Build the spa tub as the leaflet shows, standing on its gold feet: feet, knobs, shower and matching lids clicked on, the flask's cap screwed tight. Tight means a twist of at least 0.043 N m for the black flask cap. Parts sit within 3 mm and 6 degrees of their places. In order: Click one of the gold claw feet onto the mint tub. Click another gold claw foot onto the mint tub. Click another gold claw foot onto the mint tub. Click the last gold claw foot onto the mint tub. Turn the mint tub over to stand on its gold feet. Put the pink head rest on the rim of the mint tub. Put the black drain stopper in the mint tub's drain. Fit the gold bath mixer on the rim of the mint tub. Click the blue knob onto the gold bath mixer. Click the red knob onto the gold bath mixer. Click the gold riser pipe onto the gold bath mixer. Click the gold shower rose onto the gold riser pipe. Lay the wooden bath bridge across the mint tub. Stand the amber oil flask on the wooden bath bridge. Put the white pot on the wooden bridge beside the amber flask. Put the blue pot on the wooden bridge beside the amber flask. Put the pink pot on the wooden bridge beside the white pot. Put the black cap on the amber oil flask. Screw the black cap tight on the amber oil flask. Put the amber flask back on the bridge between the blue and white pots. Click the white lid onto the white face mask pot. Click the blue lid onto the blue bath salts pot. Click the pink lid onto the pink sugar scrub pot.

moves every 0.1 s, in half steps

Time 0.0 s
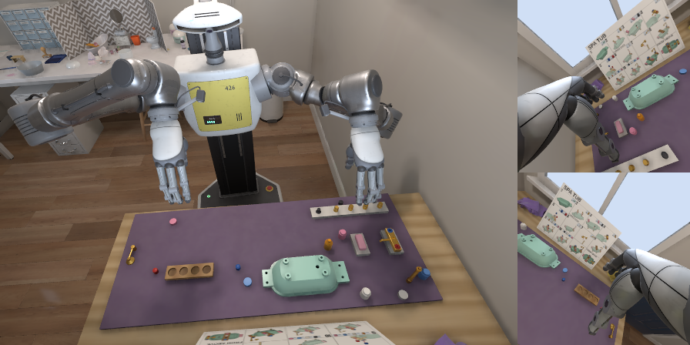C546 R449620362501600498513498401104t509490633i525612635m507613635r489613631e361589388 L555631367499600500488500599104t509510633i525388635m506387635r489387631e598639442

R498498502 L498498502
R498496502 L498496502
R498490502e500494498 L498488502e498492498
R498480502e500484498 L498478502e498482498
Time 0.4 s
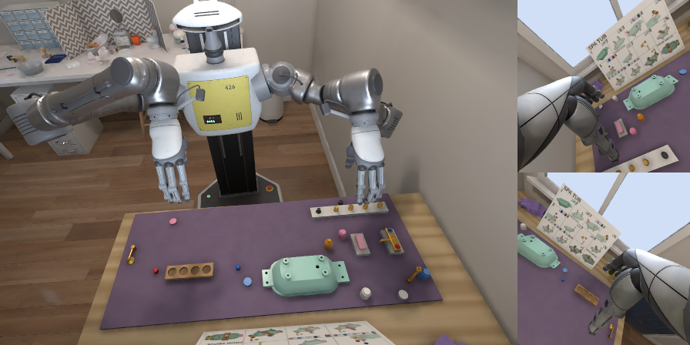C546 R449619362501600499513498401104t509490633i525612635m507613635r489613631e361588388 L555630367499600500488500599104t509510633i525388635m506387635r489387631e598638442

R497472504e500474498 L497470504e498474498
R497464504e500468498 L497464504e498466498
R498454502e500460498 L498454502e498458498
R498448502e502454500 L498448502e499452496
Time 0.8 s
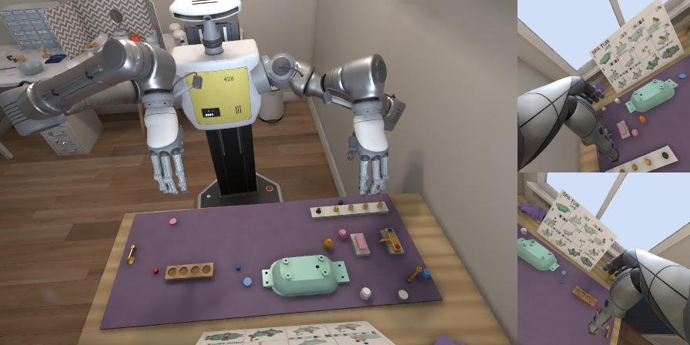C546 R449610362501600499513498401104t509490633i525612635m507613635r489613631e361581388 L555621367499600500488500599104t509510633i525388635m506387635r489387631e598630442

R498444502e502452500 L498444502e499450494
R498448502e502456500 L500446502e499454494
R500456502e502462498 L500454502e499460496
R499464504e500466498 L497462504e498466498
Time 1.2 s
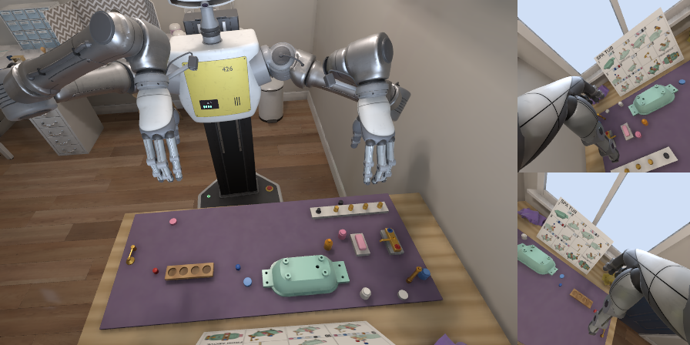C546 R449600362501600499513498401104t509490633i525612635m507613635r489613631e361570389 L555611367499600500488499599104t509510633i525388635m506387635r489387631e598620442

R497460504e500466498 L498460502e498464498
R498458502e500464498 L498460502e498462498
R498458502e500462498 L497456504e498460498
R497456504e500460498 L497454504e499458496
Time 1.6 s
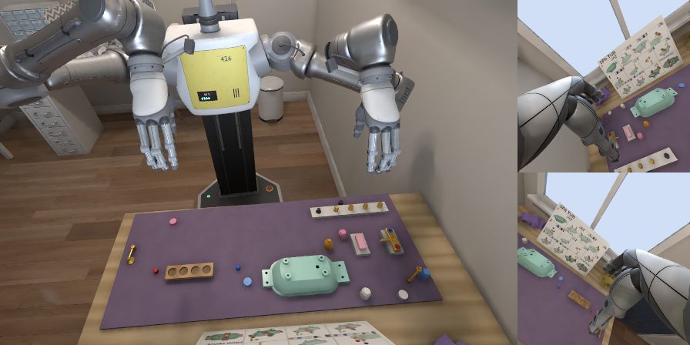C546 R449591362501600499513498401104t509490633i525612635m507613635r489613631e361562389 L555602367499600500488500599104t509510633i525388635m506387635r489387631e598611442

R497456504e500460498 L498456502e499460496
R498460502e500462498 L498460502e498462498
R498458502e500462498 L498458502e498460498
R498454502e500460498 L498454502e499458496
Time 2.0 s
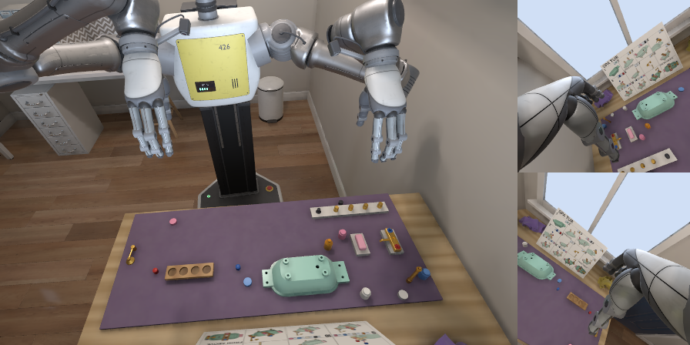C546 R449583362501600499513498401104t509490633i525612635m507613635r489613631e361553389 L555595367499600500488499599104t509510633i525388635m506387635r489387631e598602442

R497454504e500460498 L497452504e499456496
R497454504e500460498 L497452504e499458496
R498456502e500460498 L498454502e499458496
R498458502e500460498 L498456502e498460498
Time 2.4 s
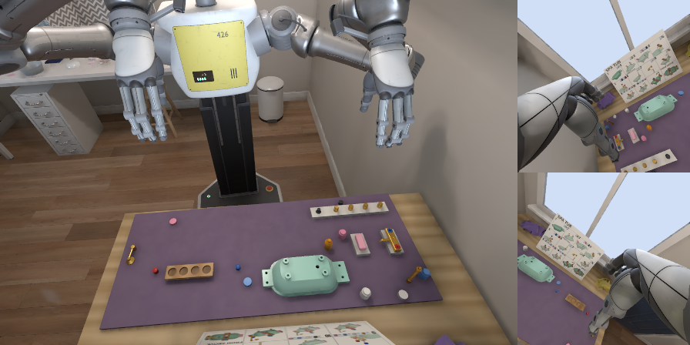C546 R449573362501600499513498401104t509490633i525612635m507613635r489613631e361543389 L555584367499600500488500599104t509510633i525388635m506387635r489387631e598593442

R498458502e500460498 L498456502e498458498
R497452504e500458498 L498454502e498456498
R497452504e500458498 L497452504e498456498
R497454504e500458498 L497452504e498456498
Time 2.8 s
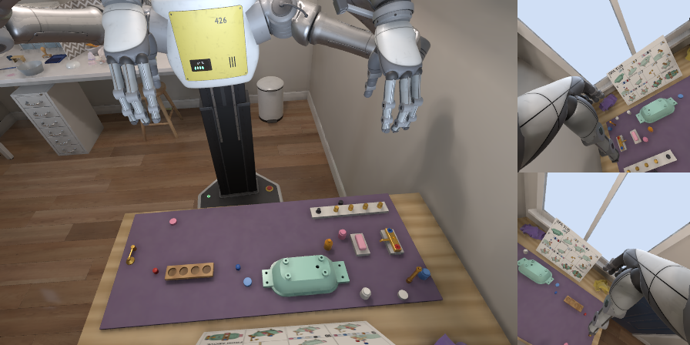C546 R449563362501600499513498401104t509490633i525612635m507613635r489613631e361534389 L555574367499600500488500599104t509510633i525388635m506387635r489387631e598583442

R498456502e500458498 L497456504e498458498
R498460502e500460498 L498460502e498460500
R498468502e498468498 L498468502e498468500
R498478502e500478498 L498476502e498478498
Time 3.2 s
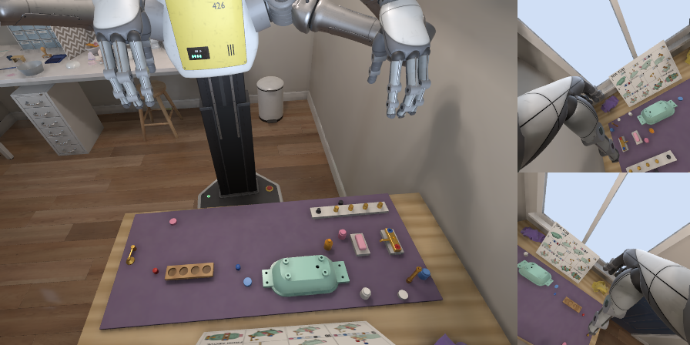C546 R449556362501600498513498401104t509490633i525612635m507613635r489613631e361525388 L555567367499600500488500599104t509510633i525388635m506387635r489387631e598574443

R498488502 L497486504
hold
L498496502
hold
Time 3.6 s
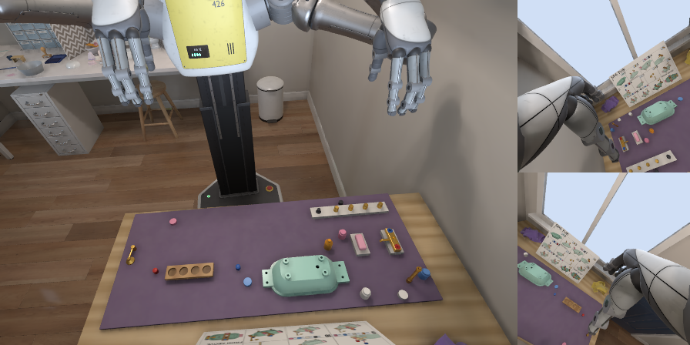C546 R449555362501600499513498401104t509490633i525612635m507613635r489613631e361523388 L555566367499600500488499599104t509510633i525388635m506387635r489387631e598573443

hold
hold
B503498499
B511493494
B522485489
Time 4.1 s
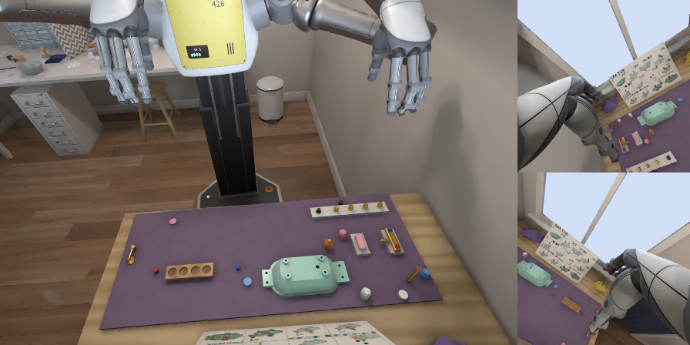C546 R448554361501600498512498401104t509490633i525612635m507613635r489613631e359523387 L554566365499600500489500599104t509510633i525388635m506387635r489387631e596573439

B531480485
B533478484
B529481485
B519487490
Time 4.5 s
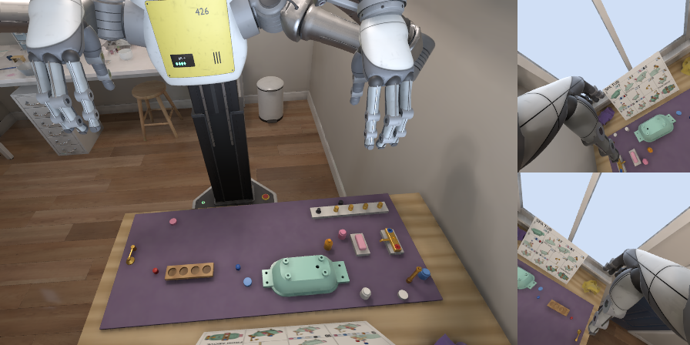C546 R432556344502600499508499400104t509490633i525612635m507613635r489613631e347524378 L539567343499600501493499600104t509510633i525388635m506387635r489387631e586573419

hold
hold
hold
hold
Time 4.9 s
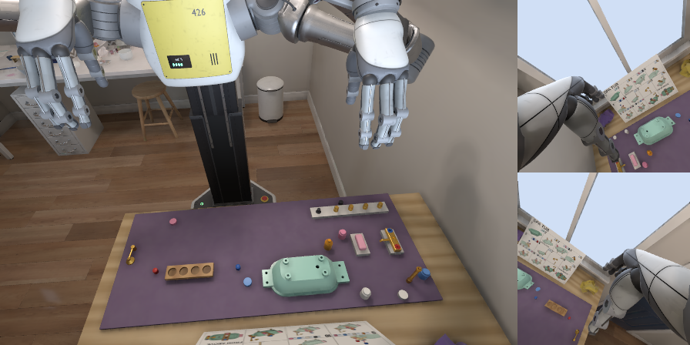C546 R431554346501600498507498400104t509490633i525612635m507613635r489613631e345523377 L538565345499600500494500600104t509510633i525388635m506387635r489387631e585573417

hold
hold
hold
hold
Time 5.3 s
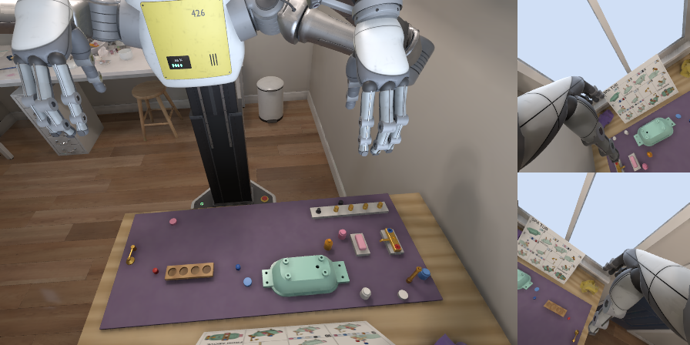C546 R431555344501600499507499400104t509490633i525612635m507613635r489613631e345523376 L537566342499600501494499600104t509510633i525388635m506387635r489387631e585573416

hold
hold
R498500500
Lr500505501
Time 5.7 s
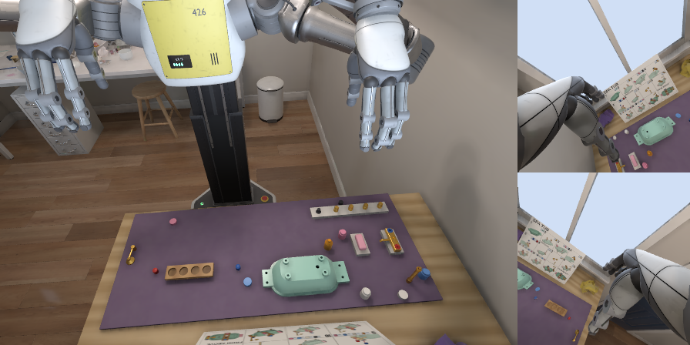C546 R432554345501600498507498400104t509490633i525612635m507613635r489613631e345523376 L538566344499600500494500600104t509510633i525388635m506387635r489387631e585573416

Lr499529498
Li501500500r499563474
Lr501561447
Lr505534447
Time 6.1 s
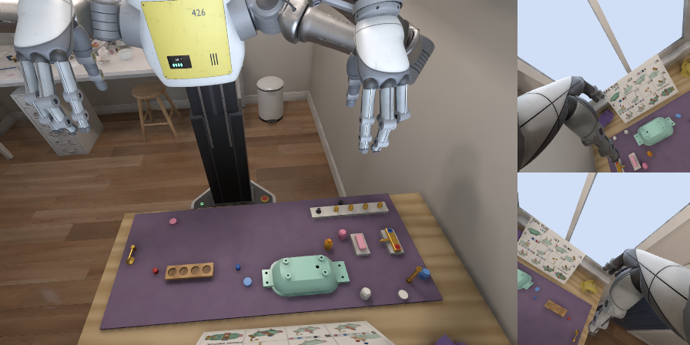C546 R431555345501600498507498400104t509490633i525612635m507613635r489613631e345523376 L538566343499600500494500600104t509510633i526388635m506387635r487449605e585573416

Lr502506469
Lr500502491
Lr500501495
hold
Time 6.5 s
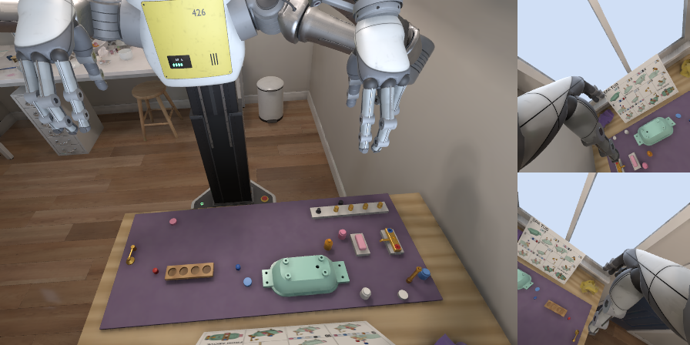C546 R431555345501600498507498400104t509490633i525612635m507613635r489613631e345523376 L538566343499600500494500600104t509510633i526388635m506387635r490457575e585573416

L498506502
L498522498500500502500
L501542492500500504500
L503562488498500506500e491558513
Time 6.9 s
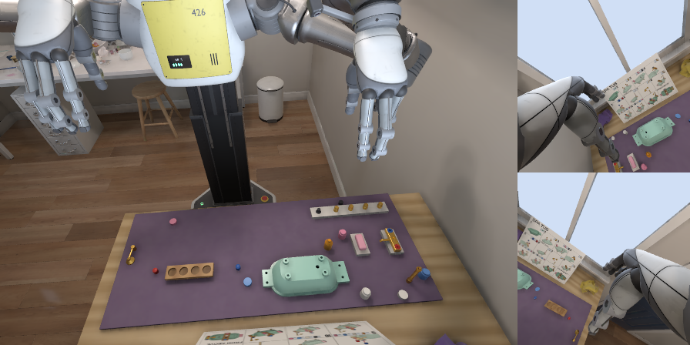C546 R431555345501600498507498400104t509490633i525612635m507613635r489613631e345523376 L538571342498600500494499600104t509510633i526388635m506387635r489457571e585577418

L505580488498500506500e488574521
L507598493497498508500e489580533
L508612497497498508500e488588547
L512624505496496506500e483596559
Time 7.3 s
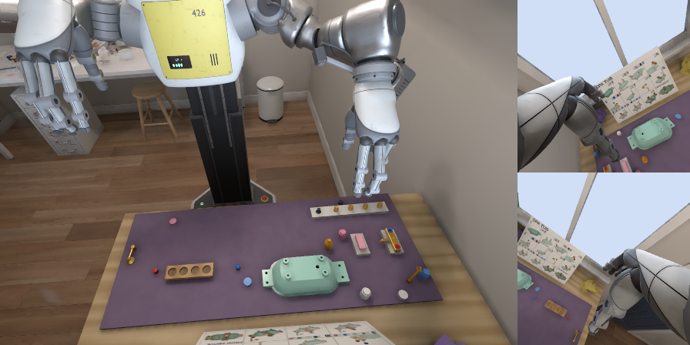C546 R431555345501600499507498400104t509490633i525612635m507613635r489613631e345523376 L540592339492600499493500600104t509510633i526388635m506387635r489457571e583594425

L515636515496494506500e478600574
L518642529496494506500e473602588
L523644542496492502500e468598602
L524642556494490500500e463588611
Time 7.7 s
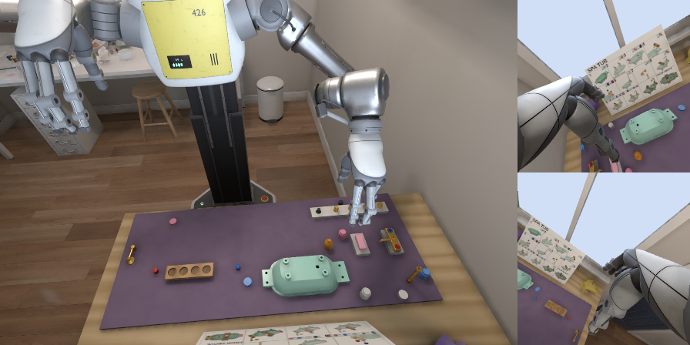C546 R431555345501600499507498400104t509490633i525612635m507613635r489613631e345523376 L544622344488599496489503599104t509510633i526388635m506387635r489457571e578615445

L525636568496490498500e460578619
L526630580496492496500e456566623
L525616586496492494500e454552623
L523604590499492492500e452538619
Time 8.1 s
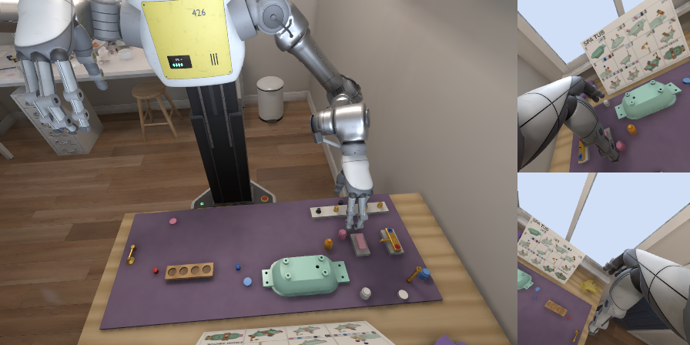C546 R431555345501600499507498400104t509490633i525612635m507613635r489613631e345523376 L550650361491599492482506598104t509510633i526388635m506387635r489457571e569629472

L519588590501492490500e453526607
L517574586501492490500e454516597
L514558577501494490500e459510583
L511544565501496492500e467504566
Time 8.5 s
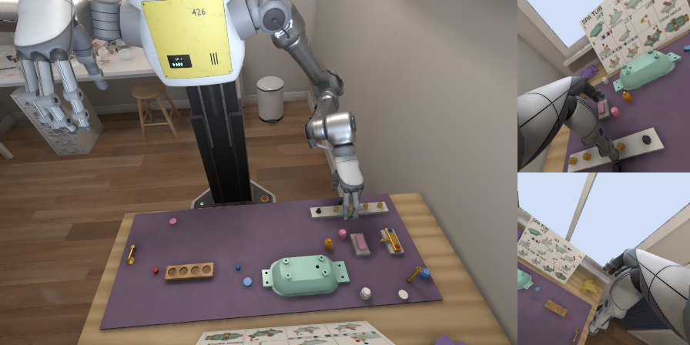C546 R431554345501600499507498400104t509490633i525612635m507613635r489613631e345523376 L554665377497600492478507597104t509510633i526388635m506387635r489457571e559633494

L506532551500498494500e476502548
L503518532e486500527
L501508516502500498500
hold
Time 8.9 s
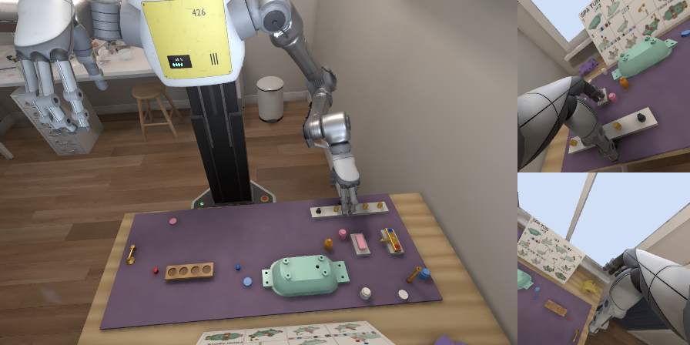C546 R431555345501600498507498400104t509490633i525612635m507613635r489613631e345524376 L556672386501600492477508597104t509510633i526388635m506387635r489457571e555633502

hold
hold
hold
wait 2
L498496502
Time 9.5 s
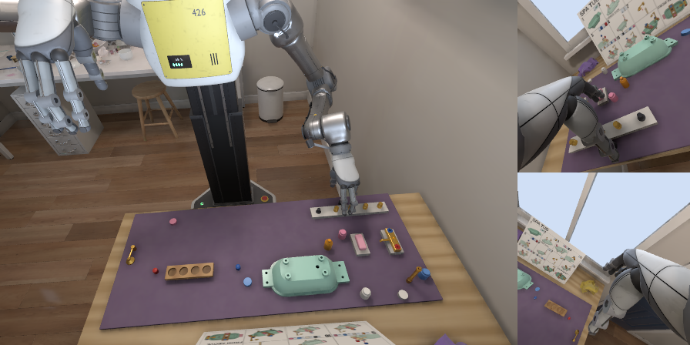C546 R431555345501600498507498400104t509490633i525612635m507613635r489613631e345523376 L556672386501600493477507597104t509510633i526388635m506387635r489457571e556633502

hold
hold
hold
L498500502t501495501i500504501m500504500
L498502502t501491501i500508501m500507500
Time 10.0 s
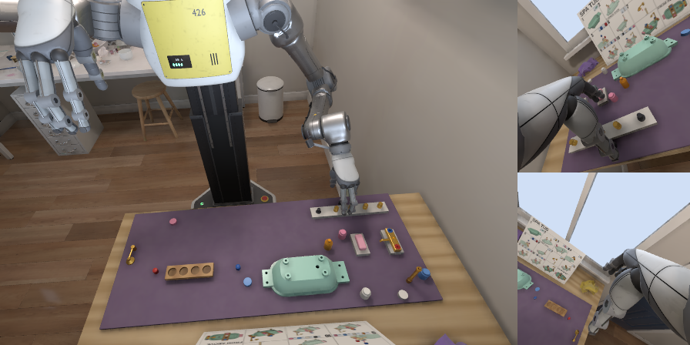C546 R431555345501600498507498400104t509490633i525612635m507613635r489613631e345523376 L556672386501600493477507597104t509509633i526389635m506388635r489457571e555633502

L498504502t502489500i500510500m500510500
L498506502t502490500i500510500m500510500
L500508502t502491500i500509500m500511500
L500508502t502490500i500510500m500511500
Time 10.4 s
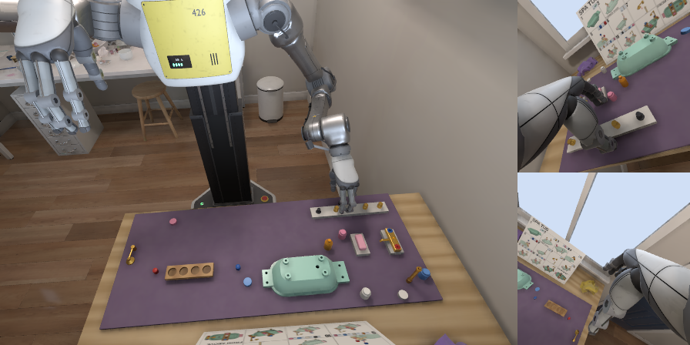C546 R431555345501600498507498400104t509490633i525612635m507613635r489613631e345523376 L556674386501600493477507597075t511494634i526403636m506403635r489457571e555633502

L498508502498498500500t502489500i500510500m500511500
L498508502t502489500i500510500m500511500
L498508502t502490500i500510500m500511500
L498506502t502491500i500510500m500511500
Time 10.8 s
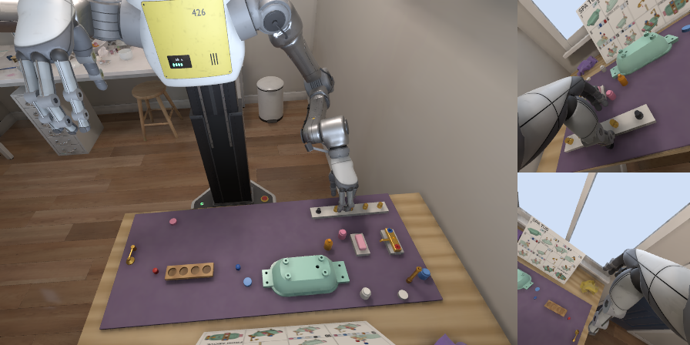C546 R431555345501600498507498400104t509490633i525612635m507613635r489613631e345523376 L556676386501600492476508597048t513481634i526416636m506417635r489457571e553634503

Lt501491500m500510500
L500502502t500498500i500506500m500505500
Lt500498500i500505500m500503500
Lt500501500i500502500
